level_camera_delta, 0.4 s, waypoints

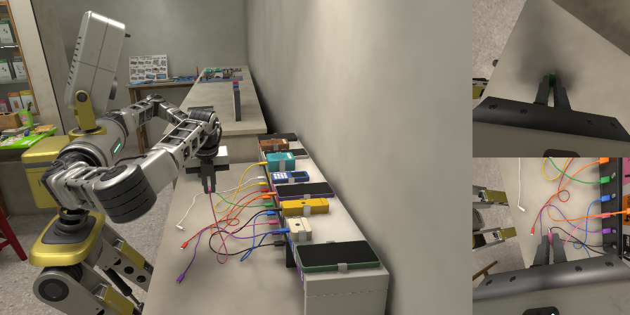R -98 419 845, -3 96 27, 100 0 9, 9. L -183 594 1331, -10 95 29, 94 0 34, 11. Base. Camera 610, -2 37 93, 100 6 0

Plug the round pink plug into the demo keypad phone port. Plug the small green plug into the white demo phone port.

R530498549501558500491 L500500500500500500489 B500500500
